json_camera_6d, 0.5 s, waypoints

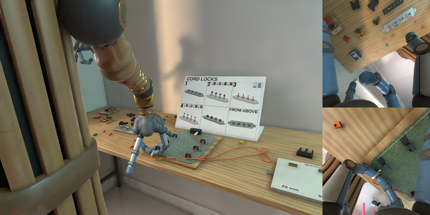R -33 190 832, 12 94 33, 84 8 -54, 11, tips 0 -15 162, 146 0 158, 0 15 163, -146 0 158. L -393 -201 1106, 8 96 27, 93 2 -36, 195, tips 0 110 179, 144 0 159, 0 -110 179, 26 0 114. Base. Camera 419, -8 -96 -27
{"right": {"position": [-0.033, 0.190, 0.832], "rotation": [0.532, -0.342, 0.775, 0.838, 0.079, -0.540], "gripper": 0.011, "thumb": [0.000, -0.015, 0.162], "index": [0.146, 0.000, 0.158], "middle": [0.000, 0.015, 0.163], "ring": [-0.146, 0.000, 0.158]}, "left": {"position": [-0.393, -0.201, 1.106], "rotation": [0.355, -0.279, 0.892, 0.931, 0.024, -0.363], "gripper": 0.195, "thumb": [0.000, 0.110, 0.179], "index": [0.144, 0.000, 0.159], "middle": [0.000, -0.110, 0.179], "ring": [0.026, 0.000, 0.114]}, "base": [0.000, 0.000, 0.000]}

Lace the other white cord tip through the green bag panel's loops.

{"right": {"position": [-0.033, 0.190, 0.832], "rotation": [0.533, -0.342, 0.774, 0.837, 0.079, -0.541], "gripper": 0.000, "thumb": [0.000, -0.008, 0.162], "index": [0.146, 0.000, 0.158], "middle": [0.000, 0.008, 0.163], "ring": [-0.146, 0.000, 0.158]}, "left": {"position": [-0.393, -0.201, 1.106], "rotation": [0.355, -0.280, 0.892, 0.931, 0.024, -0.363], "gripper": 0.195, "thumb": [0.000, 0.110, 0.179], "index": [0.146, 0.000, 0.158], "middle": [0.000, -0.110, 0.179], "ring": [0.026, 0.000, 0.114]}, "base": [0.000, 0.000, 0.000]}
